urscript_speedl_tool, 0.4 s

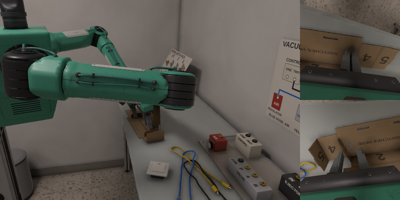R -5 490 946, 18 98 6, -34 0 94, 33. L -76 524 1112, 20 98 7, -31 0 95, 3. Base. Camera 541, 0 36 93, 100 -1 0

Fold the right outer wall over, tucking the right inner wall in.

speedl(in_tool([0.001, 0.001, 0.015, 0.00, 0.00, 0.00]), a=5) # right
rq_move(193) # right
speedl(in_tool([0.000, 0.000, 0.000, 0.00, 0.00, 0.00]), a=5) # left
rq_move(244) # left
set_base([0.000, 0.000, 0.000])
